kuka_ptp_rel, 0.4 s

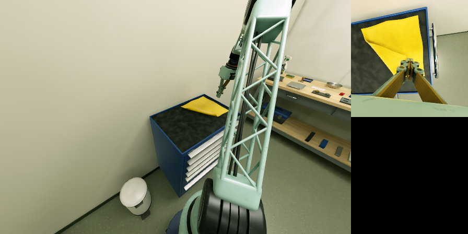R joints 55 42 82 10 58 -45, 572 -690 358, 11 10 -99, -26 -96 -13, 0. Torso joints 178. Base. Camera 49 160 877, 62 -45 -64, -58 -81 0

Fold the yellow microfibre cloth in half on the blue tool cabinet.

PTP_REL {A1 -1.79, A2 0.29, A3 1.59, A4 -3.08, A5 -2.06, A6 -6.20}
GRIP(34.0)
